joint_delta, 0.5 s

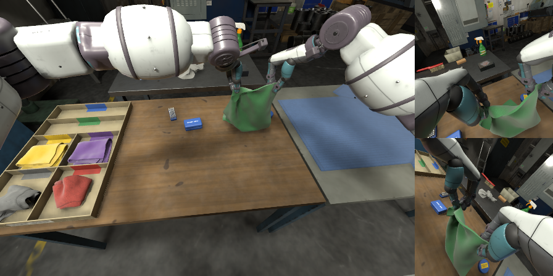R joints 74 58 -33 108 70 -78 8, 730 -325 1058, 1 0 -100, 89 46 1, 0, tips 24 46 154, 32 65 156, 7 61 153. L joints 119 20 -94 102 55 -67 94, 744 -179 1055, 1 -31 -95, -100 4 -2, 0, tips 19 -49 152, 31 -67 154, 6 -68 154. Torso joints 454. Base. Head -6 50. Camera 205 -8 1406, 63 -6 -77, -10 -100 0

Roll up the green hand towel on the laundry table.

R383567516586471592551500t501532487i497478491m500493497 L462507463577396480575500t505475489i498517493m501509496 T502 B500500500
